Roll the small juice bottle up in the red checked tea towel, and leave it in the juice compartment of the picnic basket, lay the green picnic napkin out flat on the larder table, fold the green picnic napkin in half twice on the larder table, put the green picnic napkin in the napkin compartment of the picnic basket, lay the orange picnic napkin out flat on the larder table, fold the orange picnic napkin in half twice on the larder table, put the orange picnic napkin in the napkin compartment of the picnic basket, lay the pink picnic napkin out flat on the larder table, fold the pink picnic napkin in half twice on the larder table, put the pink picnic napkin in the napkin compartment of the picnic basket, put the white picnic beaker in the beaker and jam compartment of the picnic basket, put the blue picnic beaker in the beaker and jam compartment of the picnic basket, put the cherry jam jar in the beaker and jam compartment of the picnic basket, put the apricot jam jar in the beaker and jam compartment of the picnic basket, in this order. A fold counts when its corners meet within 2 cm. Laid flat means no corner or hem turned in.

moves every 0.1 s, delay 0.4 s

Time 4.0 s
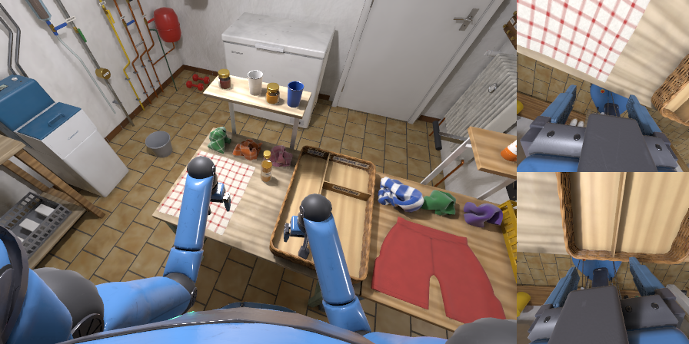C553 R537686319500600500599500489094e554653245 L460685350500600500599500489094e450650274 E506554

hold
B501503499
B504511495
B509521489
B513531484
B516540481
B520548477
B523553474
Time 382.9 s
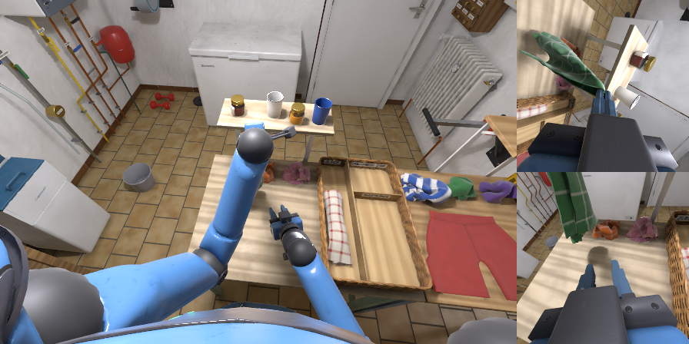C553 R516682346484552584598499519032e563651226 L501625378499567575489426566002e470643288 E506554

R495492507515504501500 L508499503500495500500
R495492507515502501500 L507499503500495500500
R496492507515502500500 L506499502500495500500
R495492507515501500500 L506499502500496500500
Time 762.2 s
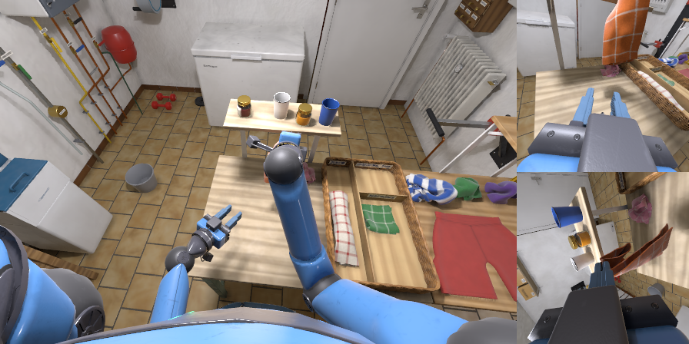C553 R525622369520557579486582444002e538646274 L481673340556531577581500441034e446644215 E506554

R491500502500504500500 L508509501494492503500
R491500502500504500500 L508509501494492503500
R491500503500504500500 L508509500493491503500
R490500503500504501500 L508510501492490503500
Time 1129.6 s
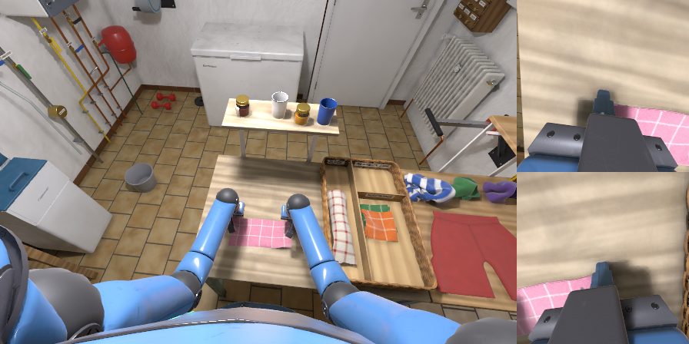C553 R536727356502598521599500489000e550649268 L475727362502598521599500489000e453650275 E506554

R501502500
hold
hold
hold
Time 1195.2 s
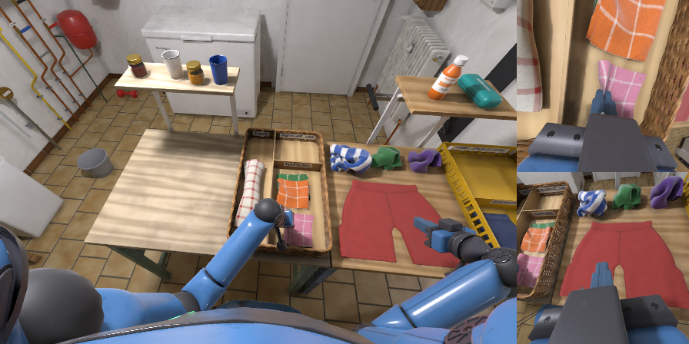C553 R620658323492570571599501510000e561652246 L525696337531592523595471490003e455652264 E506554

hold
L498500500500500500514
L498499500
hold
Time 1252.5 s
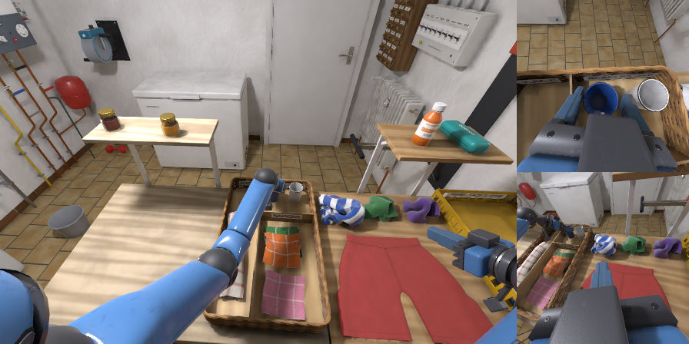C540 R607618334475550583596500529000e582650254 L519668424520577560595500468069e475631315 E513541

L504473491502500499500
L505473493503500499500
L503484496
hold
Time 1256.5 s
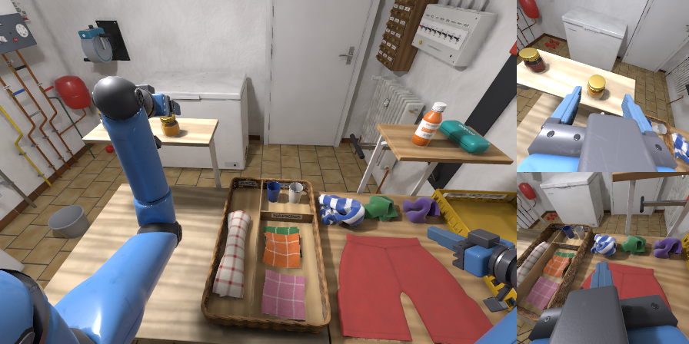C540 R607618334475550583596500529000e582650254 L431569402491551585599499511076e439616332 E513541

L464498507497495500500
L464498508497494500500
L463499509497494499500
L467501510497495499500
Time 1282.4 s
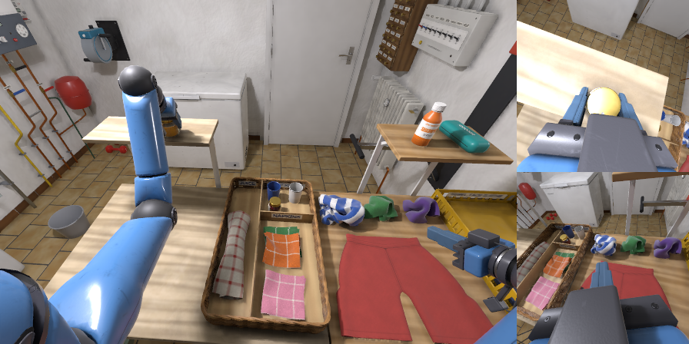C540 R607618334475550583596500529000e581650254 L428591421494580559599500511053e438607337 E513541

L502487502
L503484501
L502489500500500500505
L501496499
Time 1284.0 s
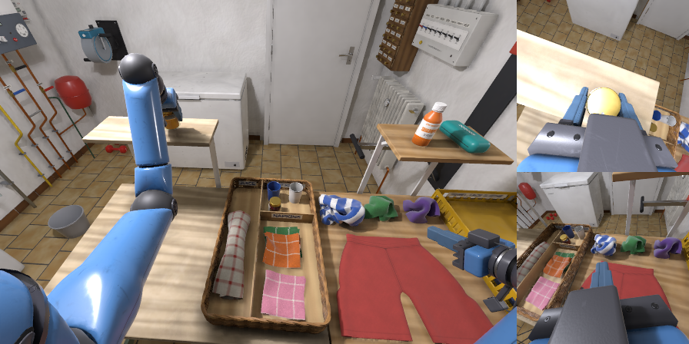C540 R607618334475550583596500529000e582650254 L430585424494580559599499511053e440601340 E513541

L539497505500503500500
L540499503500504500500
L543501501500504500500
L545504499500504500500
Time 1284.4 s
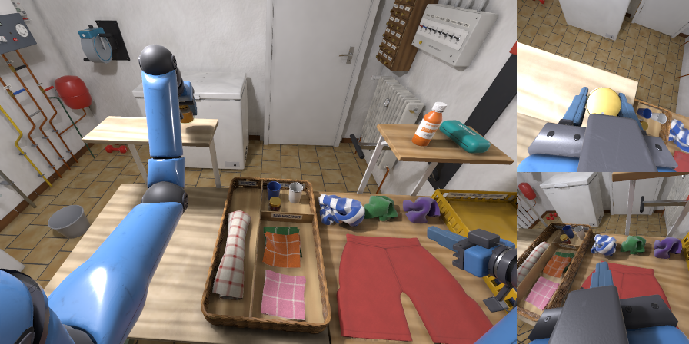C540 R607618334475550583596500529000e582650254 L446582428496580560600500507053e450597343 E513541

L545505498500504500500
L544506497500504500500
L542508496501504499500
L539511494501504499500
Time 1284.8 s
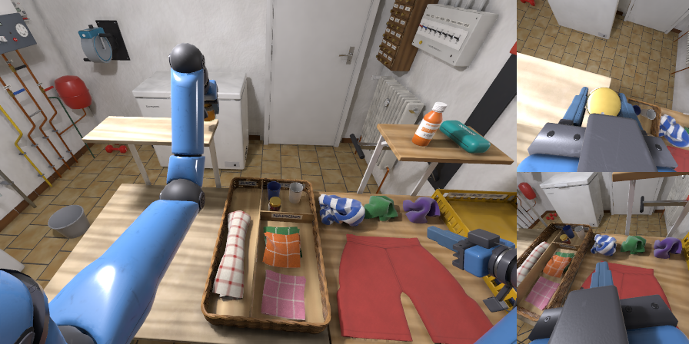C540 R607618334475550583596500529000e582650254 L462582429499580559600500502053e458596342 E513541

L535515492500503500500
L532518491500502500500
L530520491500502500500
L527522492500502500500
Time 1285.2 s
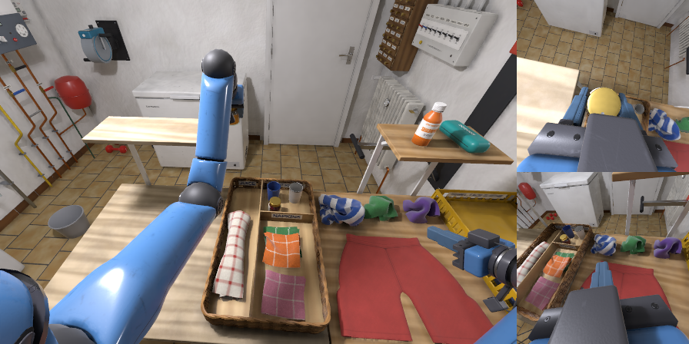C540 R607618334475550583596500529000e581650254 L483586427503580560600500495053e470599339 E513541

L527524492500502500500
L528524492500502500500
L529524490500502500500
L529524489500502500500
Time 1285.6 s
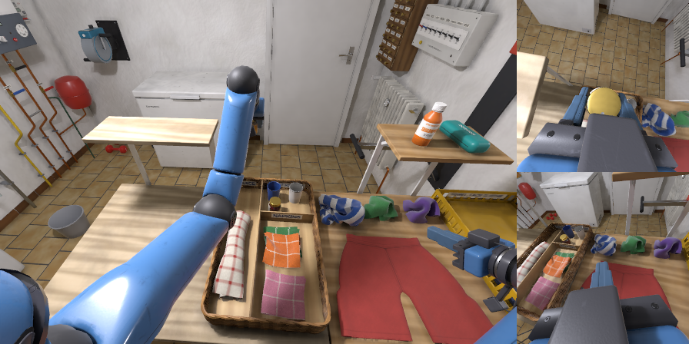C540 R607618334475550583596500529000e582650254 L498595424505580560600500491053e477605334 E513541

L529524490500502500500
L529524491500502500500
L528524491500502500500
L525525491
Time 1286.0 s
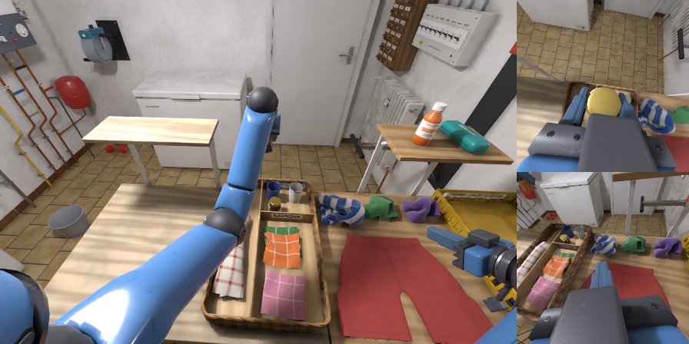C540 R607618334475550583596500529000e582650254 L509605421507580559599500489053e481610330 E513541

L521525491500501499500
L518526492
L514527493500501500500
L512528493
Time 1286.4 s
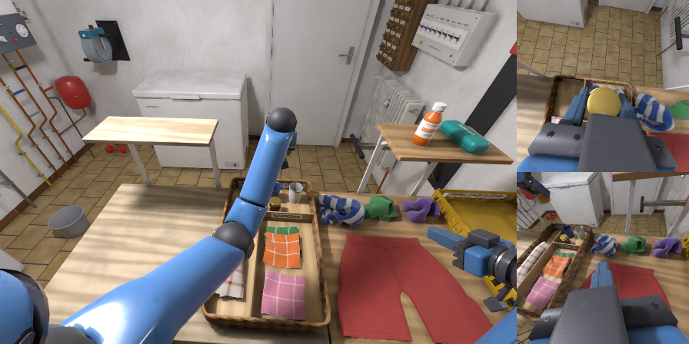C540 R607618334475550583596500529000e582650254 L523618416508580559599500486053e487616323 E513541

L511528494
L511527494500501500500
L510526494
L509525494
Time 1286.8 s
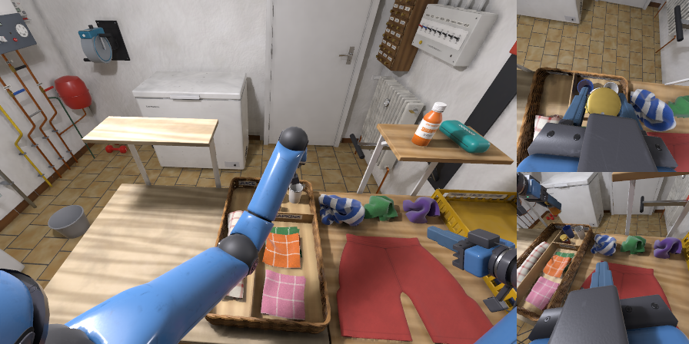C540 R607618334475550583596500529000e582650254 L530629413509580559599500485053e488620319 E513541

L510525494
L510524495
L508519496501501500500
L506514497
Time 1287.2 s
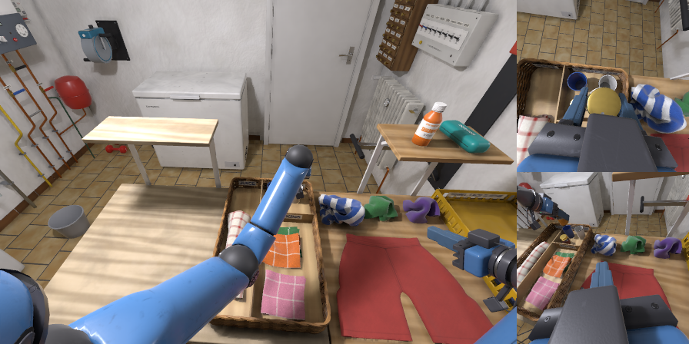C540 R607618334475550583596500529000e582650254 L535643410510581558599500484053e488625314 E513541

L504509498
L502503499
hold
hold
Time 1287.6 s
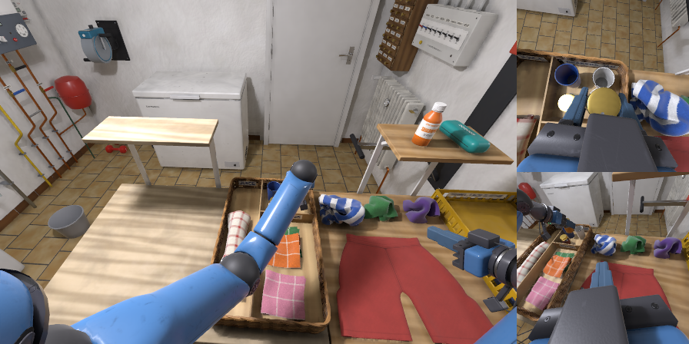C540 R607618334475550583596500529000e581650254 L539652409510580559599500483053e489627312 E513541

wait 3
L499501500
L499505500
L499509500
L498514500
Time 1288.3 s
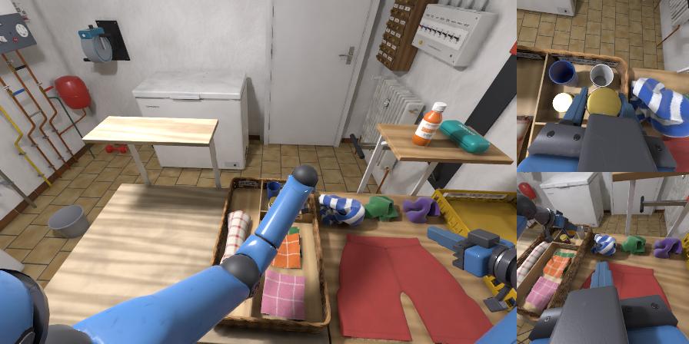C540 R607618334475550583596500529000e582650254 L540655408510580559599500483053e489627311 E513541

L498518499
L498519499
L499519499
L499518499
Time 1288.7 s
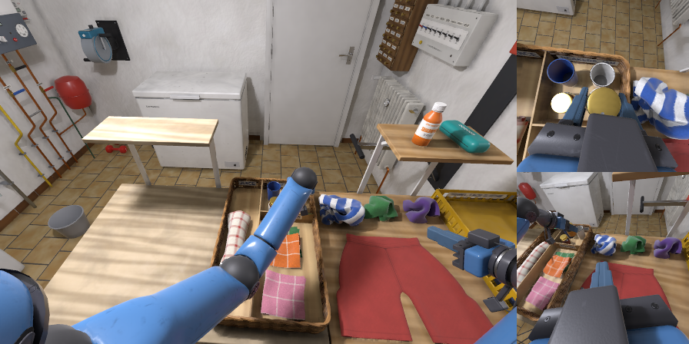C540 R607618334475550583596500529000e582650254 L540658409510580559599500483053e488628311 E513541

L500517499
L500516500
L500516500
L499514499
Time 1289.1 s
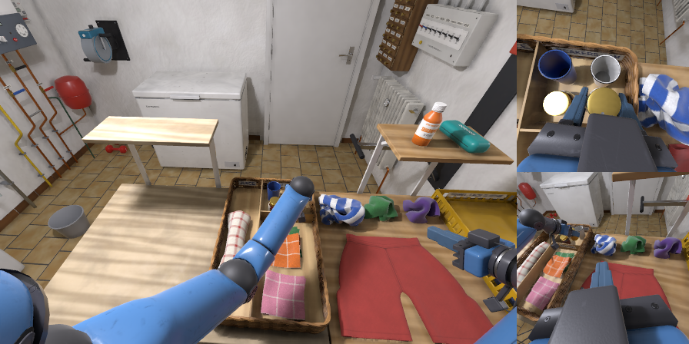C540 R607618334475550583596500529000e582650254 L539667408510580559599500483053e487630310 E513541

L499510499
L500504499
L500501499
hold
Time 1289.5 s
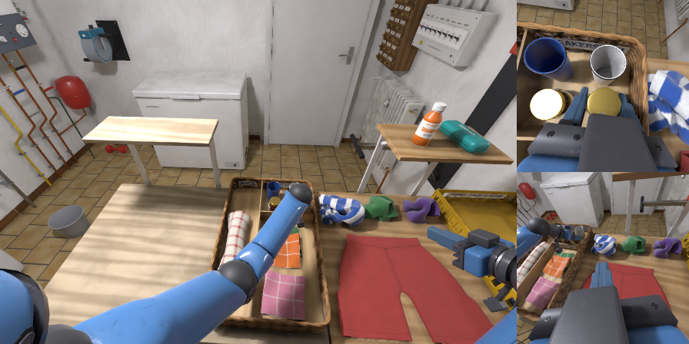C540 R607618334475550583596500529000e582650254 L539675409510580559599500483053e487630309 E513541

hold
hold
L499500499
L499501499
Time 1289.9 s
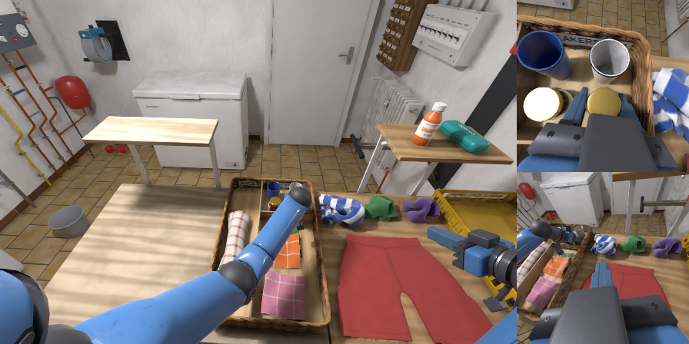C540 R607618334475550583596500529000e582650254 L539677408510580559599500483053e487630309 E513541

L499502498
L499503498
L500503499
L500502500
L500501500
L500503500
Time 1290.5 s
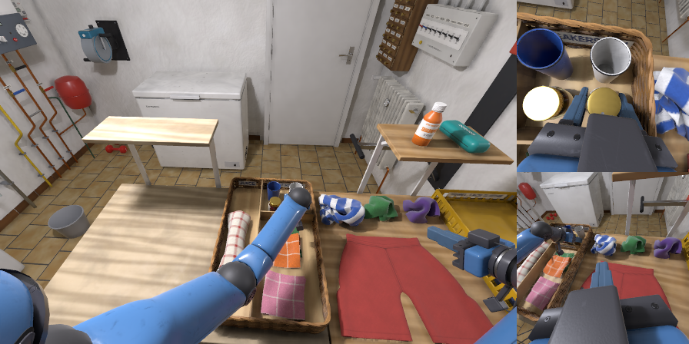C540 R607618334475550583596500529000e582650254 L539678408510580559599500483053e486631308 E513541

L500499500
hold
hold
hold
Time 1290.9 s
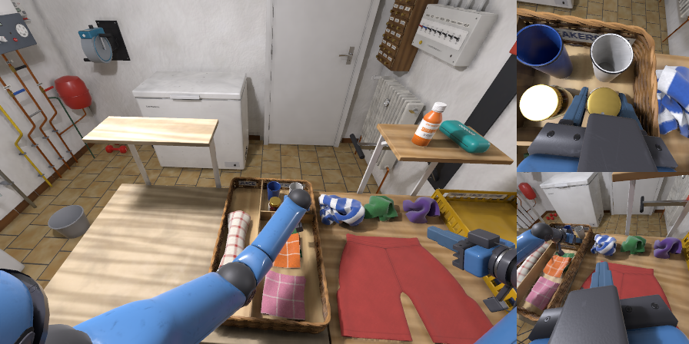C540 R607618334475550583596500529000e582650254 L539679408510580559599500483053e486631308 E513541

hold
hold
L500499499500500500514
L500500499500500500509
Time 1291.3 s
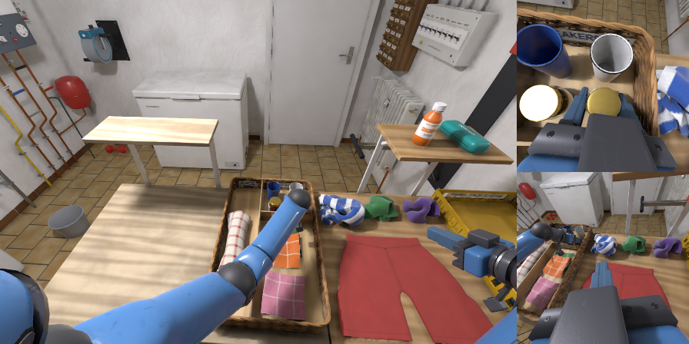C540 R607618334475550583596500529000e582650254 L539679408510580559599500483053e486631308 E513541

hold
hold
hold
hold
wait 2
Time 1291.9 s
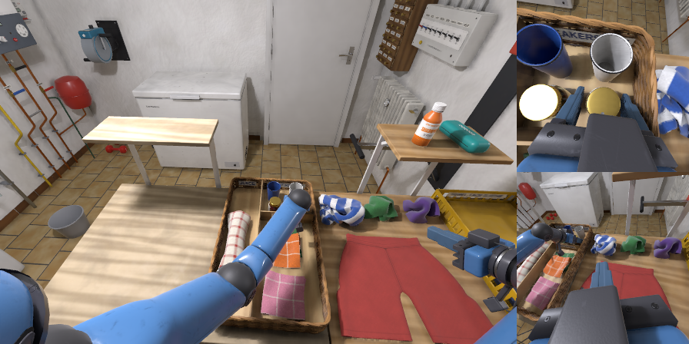C540 R607618334475550583596500529000e582650254 L539679408510580559599500483067e486631308 E513541

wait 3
L500499500
L500496500
L500491498
L499487496
L499485495
L499483495
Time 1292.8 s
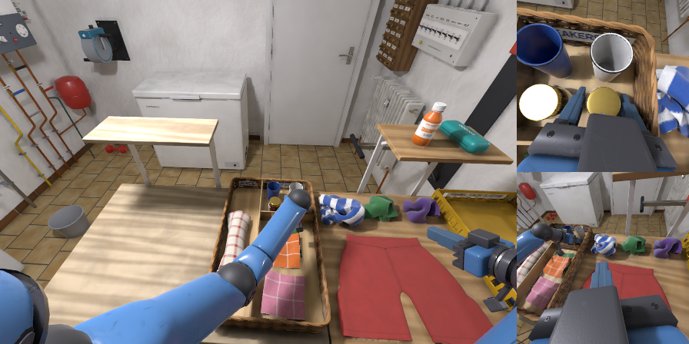C540 R607618334475550583596500529000e582650254 L539679408510580559599500483062e486631308 E513541

L499483495
L499483496
L498483496
L496482495
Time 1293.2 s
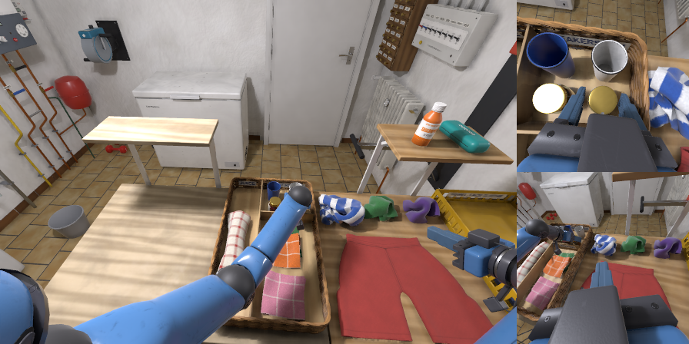C540 R607618334475550583596500529000e582650254 L538672406510580559599500483062e486632307 E513541

L493480495
L489477495
L487476496
L491484498500499500500
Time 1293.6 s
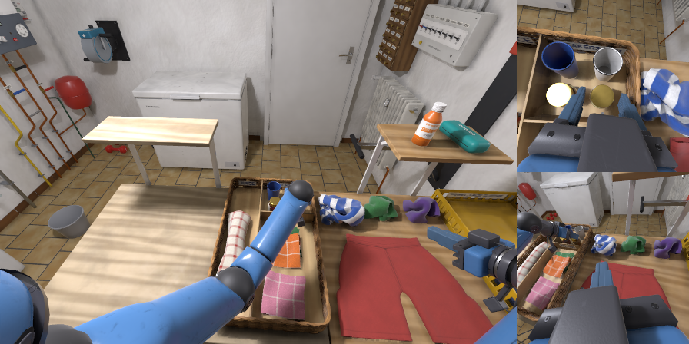C540 R607618334475550583596500529000e582650254 L537664404510580559599500483062e485633306 E513541

L496495499
hold
hold
R500500500500500500540 L492488496500500500532
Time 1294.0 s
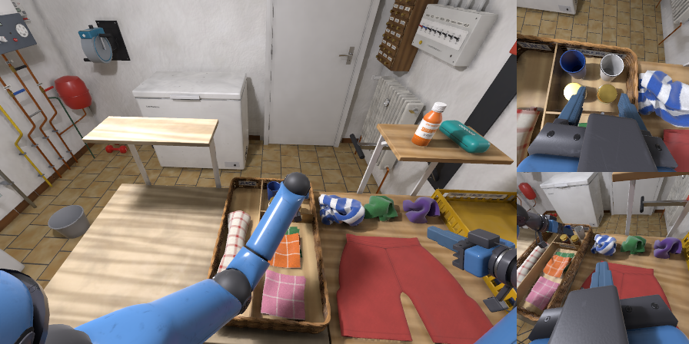C540 R607618334475550583596500529000e582650254 L533656402510580559599500483062e484634306 E513541

R500499500500500500540 L483476492
R499499499500500500540 L479472491
R499499499500500500540 L477474492
R500500500500500500540 L472478494500499500500
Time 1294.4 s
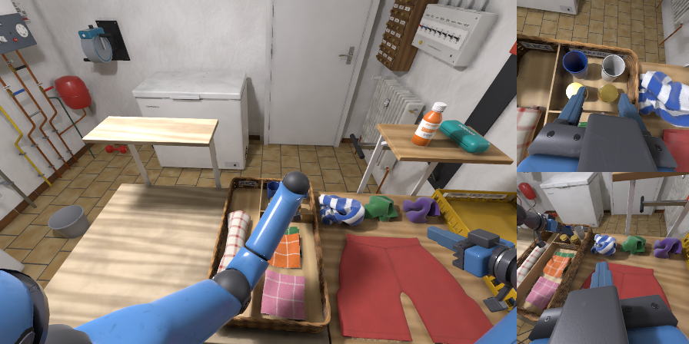C540 R607618334475550583596500529000e581650254 L532655402510580559599500484062e484634306 E513541

R500500500500500500540 L465483495500498500500
R500500500500500500540 L460488495500498500500
R500500500500500500540 L457492494500498500500
R500499500500500500534 L458495494500497500500
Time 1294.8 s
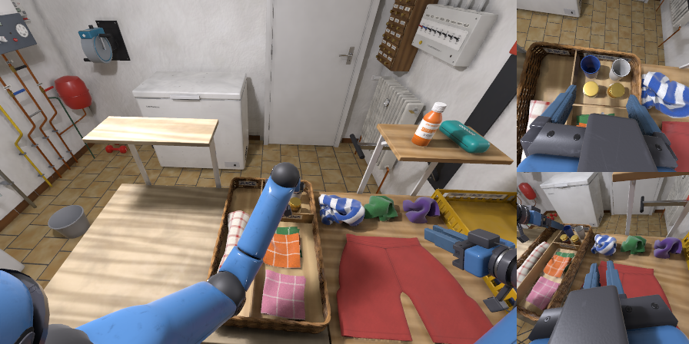C540 R607618334475550583596500529024e582650254 L523643398510580559599500484094e481636305 E513541

L461495495500497500500
L460495495500498501500
L457495494500497501500
L456494494500497500500
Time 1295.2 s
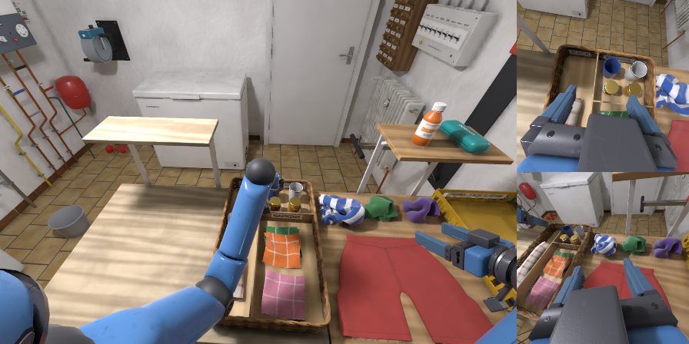C540 R607618334475550583596500529081e582650254 L505638396508580560599499487094e473640304 E513541

L457493493500497500500
L457494493500497500500
L458495493500497500500
L459497493500497500500
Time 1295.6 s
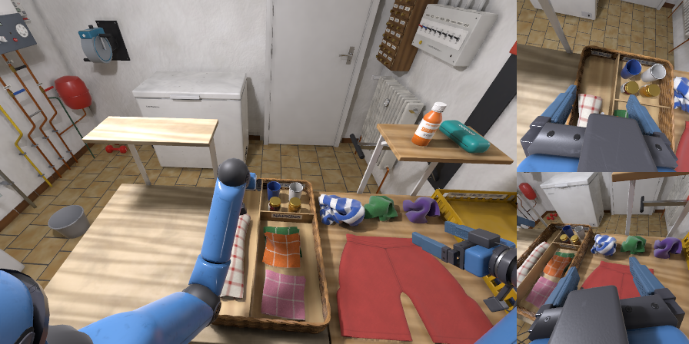C540 R607618334475550583596500529094e582649254 L486636394506580560600500491094e465643302 E513541

L460498493499497501500
L460499493499497501500
L460500493500497500500
L459501493500497500500
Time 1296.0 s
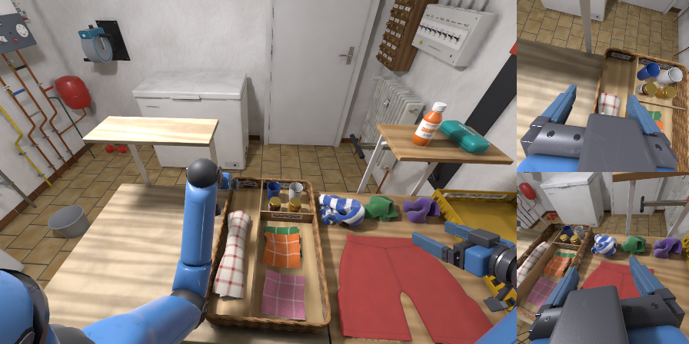C540 R607618334475550583596500529094e582649254 L467634391504579561600499495094e458645301 E513541

L459500493500497500500
L459499494500496500500
L460498494500496500500
L461498493500497501500
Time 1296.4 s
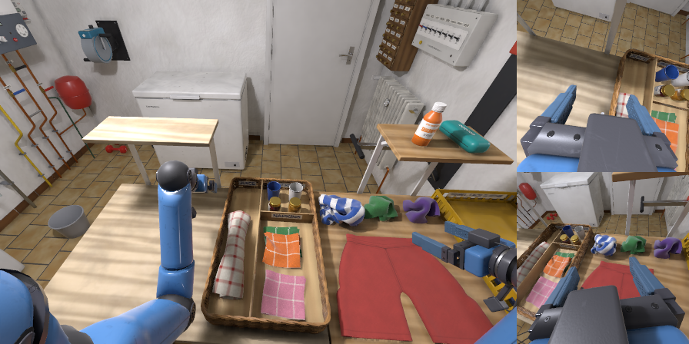C540 R607618334475550583596500529094e582649254 L449634388501580560600499499094e450646299 E513541

L463499493500497501500
L470500494
L479501495500498500500
L488501497
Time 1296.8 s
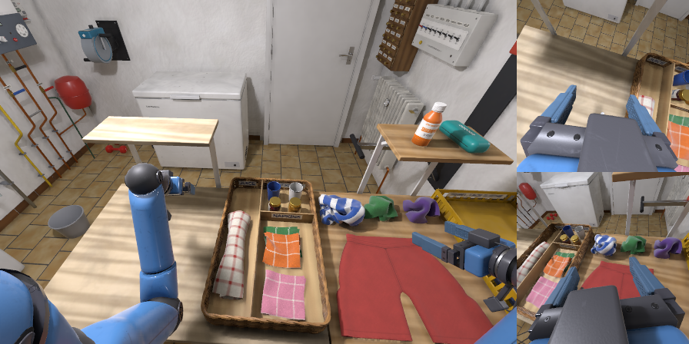C540 R607618334475550583596500529094e582649254 L431633385498580560600499504094e443646298 E513541

L495501499
hold
hold
hold
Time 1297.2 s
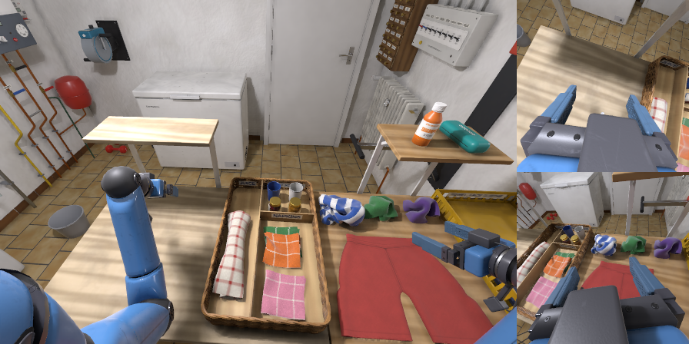C540 R607618334475550583596500529094e582649254 L419633383496580560600500507094e438646297 E513541

hold
hold
hold
hold
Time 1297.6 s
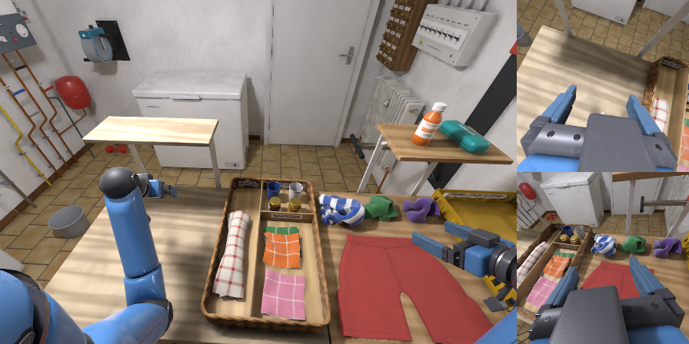C540 R607618334475550583596500529094e582649254 L418634383496580560600500508094e437646296 E513541

hold
hold
hold
hold
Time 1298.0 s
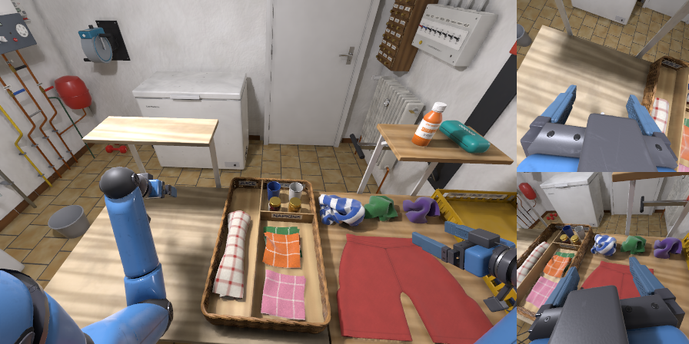C540 R607618334475550583596500529094e582649254 L419634383496580560600500508094e437646296 E513541

done
